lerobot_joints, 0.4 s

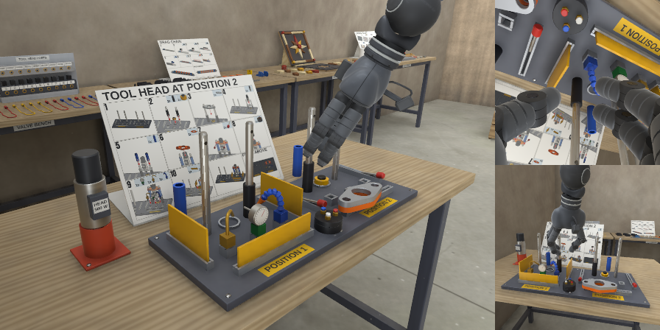R joints 104 53 -109 130 -57 -16 37, 684 -171 989, 37 27 -89, -58 81 1, 33, tips 0 -28 176, 15 27 178, -15 27 178. Torso joints 713. Base. Camera 180 291 1213, 80 -48 -36, -51 -86 0
{"j1.pos": 104.3, "j2.pos": 53.1, "j3.pos": -109.3, "j4.pos": 129.8, "j5.pos": -57.2, "j6.pos": -15.6, "j7.pos": 37.2, "grip.pos": 22, "thumb_x.pos": 0.0, "thumb_y.pos": -28.5, "thumb_z.pos": 176.3, "index_x.pos": 15.2, "index_y.pos": 27.1, "index_z.pos": 178.1, "middle_x.pos": -15.2, "middle_y.pos": 27.4, "middle_z.pos": 178.1, "t1.pos": 713.3, "forward.pos": 0.0, "left.pos": 0.0, "turn_left.pos": 0.0}

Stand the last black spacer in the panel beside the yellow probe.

{"j1.pos": 101.0, "j2.pos": 40.1, "j3.pos": -109.8, "j4.pos": 122.0, "j5.pos": -57.8, "j6.pos": -23.4, "j7.pos": 52.0, "grip.pos": 21, "thumb_x.pos": 0.0, "thumb_y.pos": -28.1, "thumb_z.pos": 176.2, "index_x.pos": 15.2, "index_y.pos": 27.6, "index_z.pos": 178.0, "middle_x.pos": -15.2, "middle_y.pos": 27.8, "middle_z.pos": 178.1, "t1.pos": 712.2, "forward.pos": 0.0, "left.pos": 0.0, "turn_left.pos": 0.0}
